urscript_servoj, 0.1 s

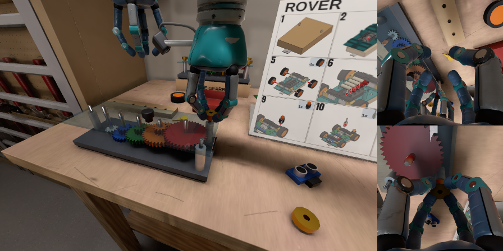R joints 83 2 -62 80 75 -101 125, 371 98 85, -1 -1 -100, 81 -58 0, 18, tips 0 -16 123, 16 0 123, 0 15 123, -16 0 123. L joints 79 71 -60 112 -81 96 89, 427 284 174, 0 0 -100, 86 50 0, 36, tips 0 25 123, 24 0 123, 0 -25 123, -25 0 123. Torso joints 406. Base. Head 26 33. Camera 157 39 197, 75 37 -55, 44 -90 0
servoj([1.4482, 0.0430, -1.0875, 1.3945, 1.3131, -1.7574, 2.1854]) # right
rq_move(218) # right
set_thumb([0.000, -0.016, 0.123]) # right
set_index([0.016, 0.000, 0.123]) # right
set_middle([0.000, 0.015, 0.123]) # right
set_ring([-0.016, 0.000, 0.123]) # right
servoj([1.3721, 1.2437, -1.0544, 1.9552, -1.4135, 1.6719, 1.5515]) # left
rq_move(182) # left
set_thumb([0.000, 0.025, 0.123]) # left
set_index([0.024, 0.000, 0.123]) # left
set_middle([0.000, -0.025, 0.123]) # left
set_ring([-0.025, 0.000, 0.123]) # left
set_torso([0.406])
set_base([0.000, 0.000, 0.0000])
set_head([0.4544, 0.5769])

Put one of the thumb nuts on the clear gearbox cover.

servoj([1.4478, 0.0407, -1.0860, 1.3928, 1.3127, -1.7586, 2.2005]) # right
rq_move(249) # right
set_thumb([0.000, -0.001, 0.115]) # right
set_index([-0.004, -0.001, 0.111]) # right
set_middle([-0.001, -0.005, 0.111]) # right
set_ring([0.006, -0.001, 0.110]) # right
servoj([1.3711, 1.2444, -1.0546, 1.9562, -1.4142, 1.6707, 1.5515]) # left
set_index([0.025, 0.000, 0.123]) # left
set_ring([-0.024, 0.000, 0.123]) # left
set_base([0.000, 0.000, -0.0003])
